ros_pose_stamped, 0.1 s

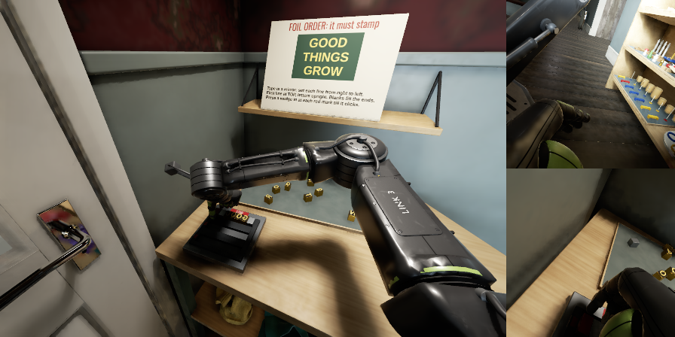R 540 -135 893, 15 15 -98, 69 -73 0, 19, tips 15 23 124, 15 71 125, 6 43 73, -10 40 65, -22 40 59. L -62 380 401, -65 51 -56, 66 75 -7, 96, tips 15 12 123, 21 -106 124, 4 -106 125, -13 -107 122, -28 -104 102. Base. Head -26 31. Camera 102 -39 1296, 77 -38 -51, -44 -90 0
right_pose: {position: {x: 0.5398, y: -0.1353, z: 0.8929}, orientation: {x: -0.924, y: -0.368, z: -0.097, w: 0.040}}
right_gripper: {position: 0.0192}
right_thumb: {thumb_x: 0.0153, thumb_y: 0.0230, thumb_z: 0.1242}
right_index: {index_x: 0.0148, index_y: 0.0709, index_z: 0.1252}
right_middle: {middle_x: 0.0065, middle_y: 0.0434, middle_z: 0.0732}
right_ring: {ring_x: -0.0098, ring_y: 0.0404, ring_z: 0.0651}
right_little: {little_x: -0.0217, little_y: 0.0396, little_z: 0.0585}
left_pose: {position: {x: -0.0619, y: 0.3804, z: 0.4007}, orientation: {x: -0.325, y: -0.822, z: -0.136, w: 0.447}}
left_gripper: {position: 0.0960}
left_thumb: {thumb_x: 0.0150, thumb_y: 0.0120, thumb_z: 0.1231}
left_index: {index_x: 0.0211, index_y: -0.1057, index_z: 0.1242}
left_middle: {middle_x: 0.0040, middle_y: -0.1062, middle_z: 0.1253}
left_ring: {ring_x: -0.0126, ring_y: -0.1069, ring_z: 0.1215}
left_little: {little_x: -0.0282, little_y: -0.1044, little_z: 0.1022}
base: {forward: 0.0000, left: 0.0000, turn_left: 0.000}
head: {pan: -0.452, tilt: 0.535}

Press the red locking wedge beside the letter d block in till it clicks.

right_pose: {position: {x: 0.5390, y: -0.1358, z: 0.8979}, orientation: {x: -0.924, y: -0.368, z: -0.097, w: 0.040}}
right_gripper: {position: 0.0188}
right_thumb: {thumb_x: 0.0154, thumb_y: 0.0231, thumb_z: 0.1242}
right_index: {index_x: 0.0147, index_y: 0.0704, index_z: 0.1251}
right_middle: {middle_x: 0.0065, middle_y: 0.0439, middle_z: 0.0743}
right_ring: {ring_x: -0.0098, ring_y: 0.0405, ring_z: 0.0656}
right_little: {little_x: -0.0214, little_y: 0.0393, little_z: 0.0592}
left_pose: {position: {x: -0.0619, y: 0.3805, z: 0.4007}, orientation: {x: -0.325, y: -0.822, z: -0.136, w: 0.447}}
base: {forward: 0.0001, left: 0.0000, turn_left: 0.000}
